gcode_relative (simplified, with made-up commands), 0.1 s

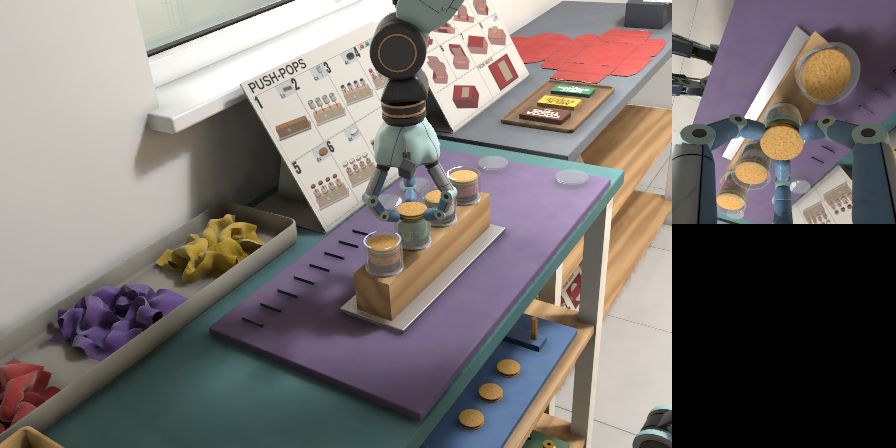R 409 184 132, 0 0 -100, 100 3 0, 41, tips 0 -30 134, 24 13 133, -24 12 134. Base. Camera -99 985 651, 55 -68 -48, -81 -58 -10

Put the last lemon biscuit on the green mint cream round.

G91 G1 X0.0 Y0.0 Z0.0 A0.0 B0.0 C0.0 S47.1
M100 (thumb) 0.0 -2.4 1.0
M100 (index) 2.0 1.2 0.1
M100 (middle) -1.8 1.2 0.1
